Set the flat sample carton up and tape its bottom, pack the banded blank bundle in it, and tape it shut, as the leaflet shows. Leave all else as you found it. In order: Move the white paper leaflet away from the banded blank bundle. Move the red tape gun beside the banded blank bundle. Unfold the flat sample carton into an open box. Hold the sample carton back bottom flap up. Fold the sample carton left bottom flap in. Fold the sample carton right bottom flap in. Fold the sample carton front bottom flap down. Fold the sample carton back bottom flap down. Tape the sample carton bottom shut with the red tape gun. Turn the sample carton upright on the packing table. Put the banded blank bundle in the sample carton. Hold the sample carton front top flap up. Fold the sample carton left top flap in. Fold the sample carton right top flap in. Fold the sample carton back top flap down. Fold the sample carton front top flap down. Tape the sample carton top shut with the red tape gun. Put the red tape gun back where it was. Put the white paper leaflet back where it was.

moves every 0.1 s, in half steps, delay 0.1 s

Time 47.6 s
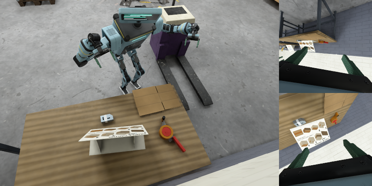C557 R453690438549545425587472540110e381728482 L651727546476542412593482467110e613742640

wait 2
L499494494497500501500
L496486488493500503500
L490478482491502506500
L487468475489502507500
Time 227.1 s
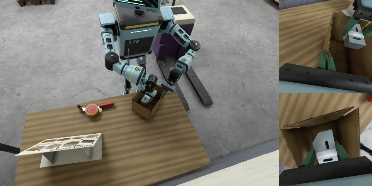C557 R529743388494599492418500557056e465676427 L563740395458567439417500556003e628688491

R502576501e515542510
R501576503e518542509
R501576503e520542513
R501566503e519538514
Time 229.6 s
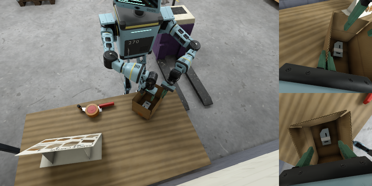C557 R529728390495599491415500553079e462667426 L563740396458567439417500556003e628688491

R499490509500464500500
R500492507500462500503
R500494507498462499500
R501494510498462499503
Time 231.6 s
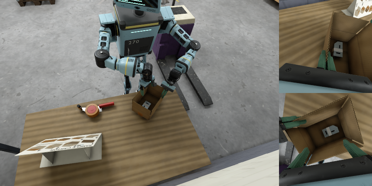C557 R530724402512599490436500423110e449665425 L563740395458567439417500556003e628688491

R502498508500478500500
hold
hold
R508504524498500499500 L504500498509500513500
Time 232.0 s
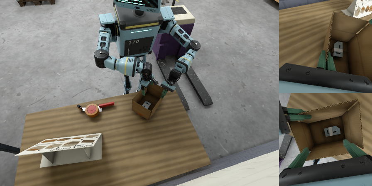C557 R531724403513599491444500417110e449665425 L563740395458567439417500556003e628688491

R520510548496500495500e504498500 L509502494517500525500
R526512556497500493500 L511504493520500532500
R524512553497500493500 L513504494521498530500
R519520545496500495500 L510504495518498528500
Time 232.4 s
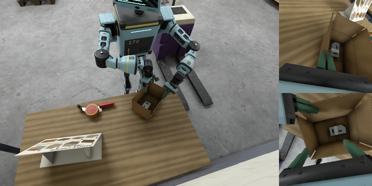C557 R535726413517598489444500417110e450666425 L565740394445565448420476555003e626691491

R515530536 L509504496515500521500
R507540516 L506502499509500513500
R495546492
R485532472 L502500501501500503500
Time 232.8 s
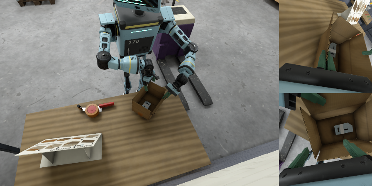C557 R537734417518598487444499417110e451670425 L566741393439563452422465553003e625693491

R476516459502500501500
R472514454
R473524457
R475536461e486512500
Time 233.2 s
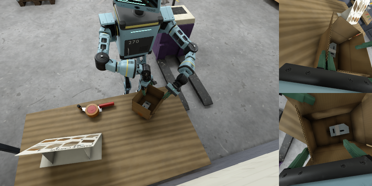C557 R532738408518598489444501417110e447673425 L566741393439563452422465553003e625694491

R481548469499500502500e494516501
R493556477503500507500e515522502 L502500501500500500500
R502560485506500513500 L499500502498500499500
R511564493507500516500 L498500503496500495500
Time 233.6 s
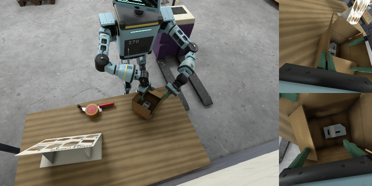C557 R529749403514599492444501417110e449677426 L566741393440563451422467553003e625693491

R516566501507500516500 L498498503494500494500
R519562512505500510500 L495498504494500491500
R518552516 L495500504492500490500
R508492503495502497500 L495500504493500489500e508480498
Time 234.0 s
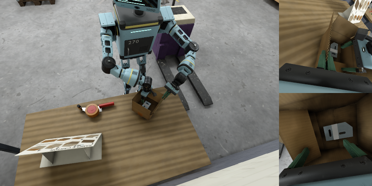C557 R532761405506600497445501417110e458684427 L565740394445565447420476554003e626691491

R492432483491502492500e467458489 L495500504493500489500
R486396477492502490500e458440488 L495500504492500490500
R486390477494502491500e460440492 L495500504494500491500
R484398473496500495500e467448493 L497500505494500494500
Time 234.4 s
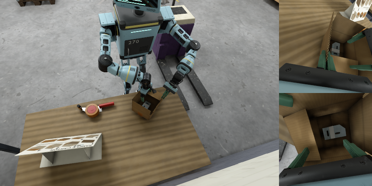C557 R530743401512599492444500417110e450674425 L564740394451566444418486555003e627687491

R479406466498500496500e472454496 L498500503496500495500
R466432448 L498500503498500496500
R457462433498500499500
R455496432
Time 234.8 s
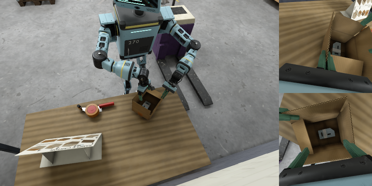C557 R523728390514599490444500417110e444667425 L564740395453567442418490556003e628686491

R465518443
R484536473
R502544504500500500500
R518532528
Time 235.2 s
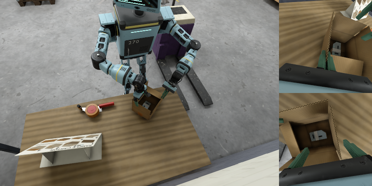C557 R518734384514599491444500417110e444671425 L564740395453567442418490556003e628686491

R528518541501500503500
R531516545e519498500
R531526545
R529536544
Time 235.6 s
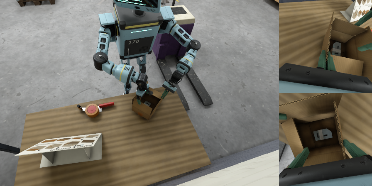C557 R524738392512599490444499417110e447671425 L564740395453567442418490556003e628686491

R525544539
R518554528
R511560516
R507564511
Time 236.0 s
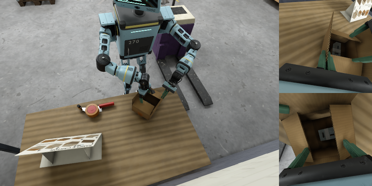C557 R528748398512599490444499417110e450677426 L564740395453567442418490556003e628686491

R503560507 L499502502498500499500
R501540503 L495504504493500489500
R501520503 L490506508485500479500
L489508510482500472500
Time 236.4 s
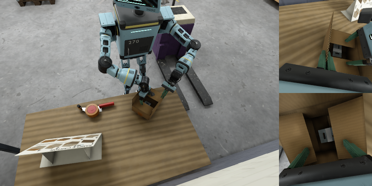C557 R529755399513599490444499417110e451681426 L563740395459567438417501556003e628686491

R499508502 L489510510482500472500
L490512508483500475500
L490514508483500475500
L490514508482500472500
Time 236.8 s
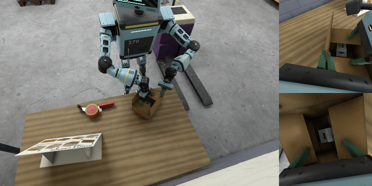C557 R529756399513599490444499417110e451681426 L560740397473565429420526554003e627690491

L489514507482500472500
R498506499 L490514508482500472500e487522494
Re499496497 L489512507482500472500
L489510507482500472500
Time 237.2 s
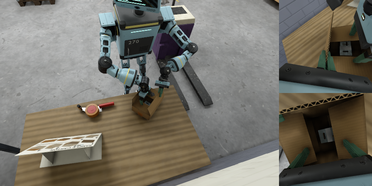C557 R529756398513599490444499417110e451681426 L558742399486558420428550549003e624694490

L490508508484500476500
L492506505491500485500
hold
R498504499
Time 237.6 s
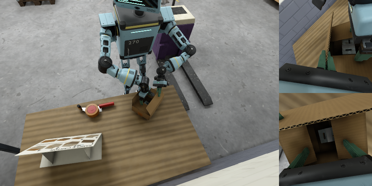C557 R529756399513599490444499417110e451681426 L557743400492553416435561544003e622697489

hold
L496502502498500499510
L496502502498500499509
L497500501500500500500
L499500502
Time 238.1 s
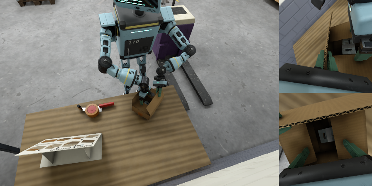C557 R529756398513599491444499417110e451681426 L557743400492553415435562544012e622697489

L497500501500500500512
hold
hold
L497500501
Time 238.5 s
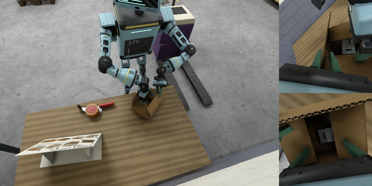C557 R529756398513599491444499417110e451681426 L557743400492553415435561544025e622697490

L496494502502498501500
L494468510513496506500
L490436520523492512500
L488418523528490515500e509432482
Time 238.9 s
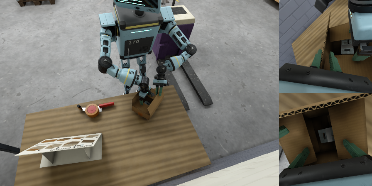C557 R529756399513599491444499417109e451681426 L556736402492560420430554547025e623692488

L493424522530492516500
L518444497526496519500
L546470472521498523500
L559478459519500526500
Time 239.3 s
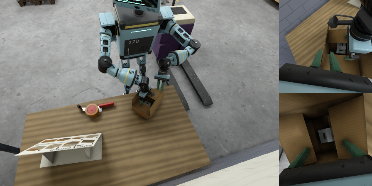C557 R529756399513599491444499417109e451681426 L559724402486572432422534553024e626682488

L556488460517500525500
L535530475515500521500
L514574490513500520500
L486570510509500515500
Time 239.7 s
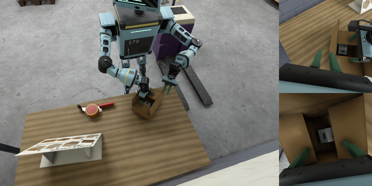C557 R529756399513599491444499417110e451681426 L567730396473576441418514556024e628684490

L467542522507500511500
L457530527506500509500
L460540527506500509500e492518497
L467548522506500506500
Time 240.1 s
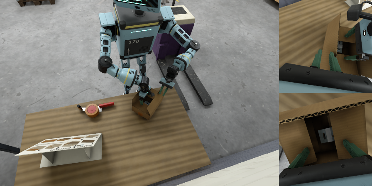C557 R529756399513599490444499417109e451681426 L560738401467576444417505556024e627689491

R498498499 L472554518506500506500
R496460495 L484556511504500505500
R493418493 L491552506503500502500
R492396490 L497546501
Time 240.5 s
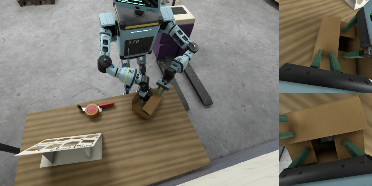C557 R528747398513599490444499417110e449676425 L555747404463576446417500556025e625694491

R493398493500500500495e486444496 L501540498
R488410497499500497500e478450498 L503526499
R480428502495500492481e460464501
R463464514489500484500e423486506
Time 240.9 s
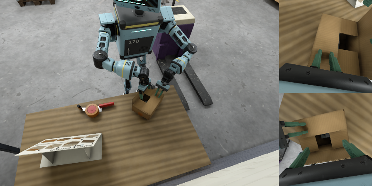C557 R525727398516598489444500417091e443666425 L555750404463575446417500556024e624696491

R451490526484500473477
R444506533481500469500
R443506535481500469477
R442508537480500468500
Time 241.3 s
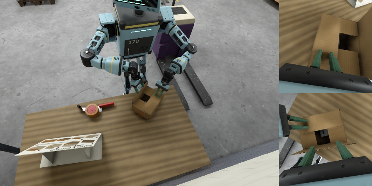C557 R513727405535590475444499417054e419669430 L555750404463575445417500556024e624696492

R448506534481500469500
R467504522490500482500
R490500505
hold
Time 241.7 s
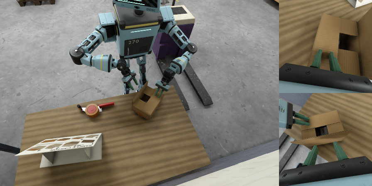C557 R506727410547582467444500417050e404673437 L555750404463575445417500556024e624696492

hold
hold
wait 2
R500502496
hold
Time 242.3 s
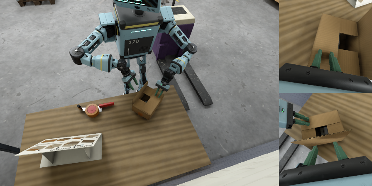C557 R506727410547582468444500417050e405673437 L555750404463575445417500556024e624696491

hold
hold
R505526496495500492500
R511548490491500487500
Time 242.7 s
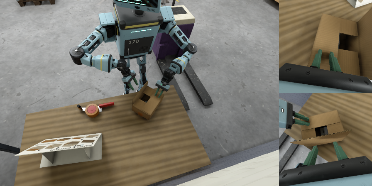C557 R506729409549581467444500417050e404674438 L555750404463575445417500556024e624696491

R522544483493500489500
R535524475e528514485
R545512469499500497500e541504476
R550512465
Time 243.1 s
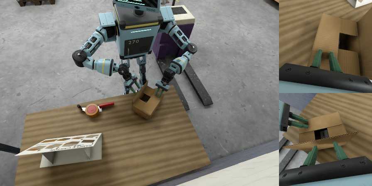C557 R513736405553577464444500417050e410679435 L555750404463575445417500556024e624696491

R546518468
R546524468
R545536469
R540544473
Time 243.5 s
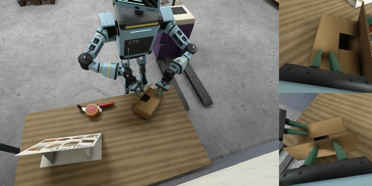C557 R522740399553577464444500417050e419682431 L555750404464575445417501556024e624696491

R529546480
R520548487
R513546491
R508542495e513516501
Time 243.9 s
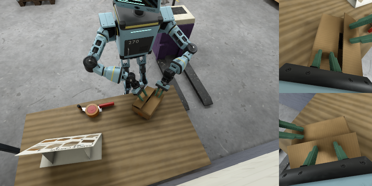C557 R526749396553577464444500417050e425687431 L555750404463575445417500556024e624696491

R505528496
hold
hold
L496506500509500496512
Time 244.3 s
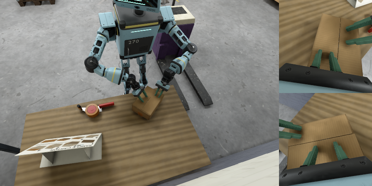C557 R527751395554576464444500417050e426688431 L555750404463575445417501556024e624696491

L485494502513500491526
L475486506510500492500
L470484510507500497524
L469490516
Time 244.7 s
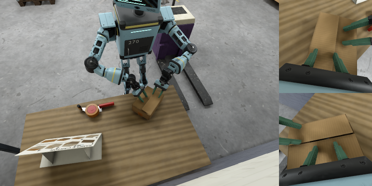C557 R527751395554576464444500417050e426688431 L551748406467580451417500556064e622694488

L468496518501500498508
L473510516
L484522511
R500514500 L491530506
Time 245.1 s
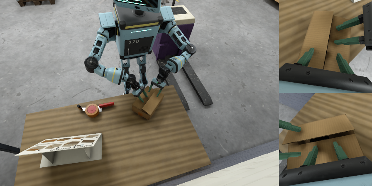C557 R527751395554576464444500417050e426687431 L546748409468581450417501556072e620695487

L496532502
L497524501
hold
hold
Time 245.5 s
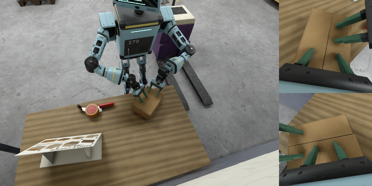C557 R527751395554576464444500417050e426687431 L546750409467580450417501556072e620696487

R482494498
R463472495
R452454493 L500518500503500499500
R449458494501498503500 Le498498496
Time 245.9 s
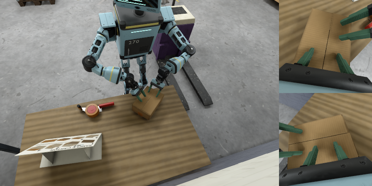C557 R521745395553577464444500417050e419684432 L546750409467580450417500556072e620696487

R444480495501492513500
R438500497504484524503
R436512497506480532500e486460500
R431516497506480532500e490464501
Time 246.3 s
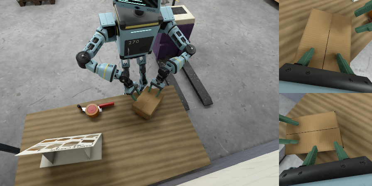C557 R508743395544585470453494412053e413676433 L546750409467580450417500556072e620696487

R430518499506480532500
R428518497506480532500
R429518496506482532500
R429516496506482532504
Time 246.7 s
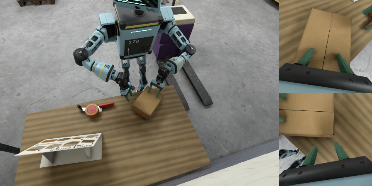C557 R492747394527594479468488406053e410672434 L546750409467580450417500556072e620695487

R429516496505480534500
R430514494505480534500
R429516496508480533500e501484498
R429514496506482532500
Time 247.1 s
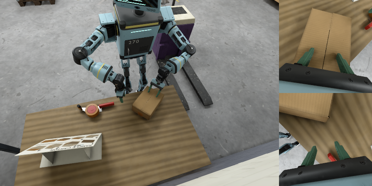C557 R477750394505599486486487402057e410669434 L546750409467580450417500556072e620695487

R428514495505480534500
R428512495505480534504
R429512493506480532500
R429512493506482532500
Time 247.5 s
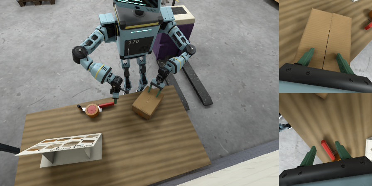C557 R461752393483598489504490401061e409668434 L546750409467580450417500556072e620695487

R428512495505482534500e504494498
R430512494505480534503e504492498
R430510494506480532500e503496499
R434510492505482529500
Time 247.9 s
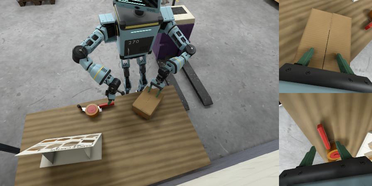C557 R446754393461592489520497402064e410667434 L546750409467580450417500556072e620695487

R458506495503490518500
hold
hold
R501502498500500500500
hold
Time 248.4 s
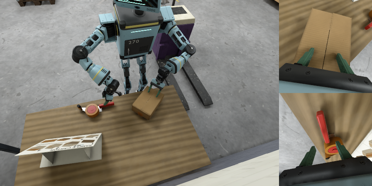C557 R441755392455588488525500403064e410667434 L546750409467580450417500556072e620695487

hold
hold
hold
R501504498
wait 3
R493540493500500500493
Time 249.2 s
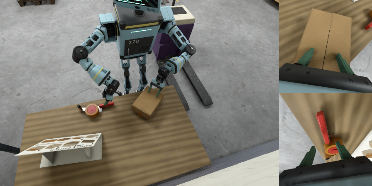C557 R441755392455588488525500403064e410667434 L546750409467580450417500556072e620695487

R486576489500502500492
R483582489
R483562489
R481550493e508520498
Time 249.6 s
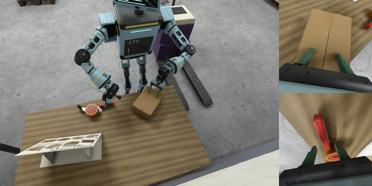C557 R438769391454588489524500403056e413676433 L546750409467580450417500556072e620695487

R480544494
R487528494
R495510497
hold
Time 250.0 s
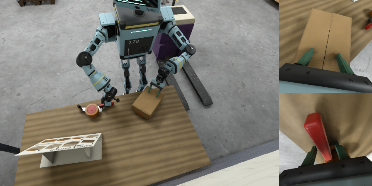C557 R434776390454588488524500403056e414678433 L546750409467580450417500556072e620695487

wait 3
R498502499500500500460
R498502499500500500460
R501502498500500500460
hold
hold
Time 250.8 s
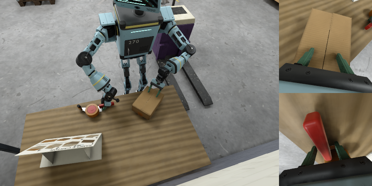C557 R434776390455588488524499403056e414678433 L546750409467580450417500556072e620695487

R498500499500502500460
R498500499500500500465
hold
R501502498
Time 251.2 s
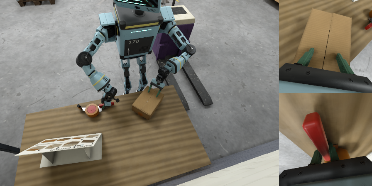C557 R434776390455588488524499403022e413678433 L546750409467580450417500556072e620695487

hold
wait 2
R501472498
R502444497501502498500
R509434489499504494500
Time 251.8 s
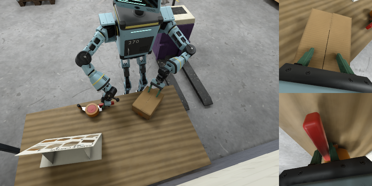C557 R435770390456589489524499403022e411675434 L546750409467580450417500556072e620695487

R523442486497506489500
R537450478497510479500
R549456472496514472500e494480501
R554458468496516469500e497482501
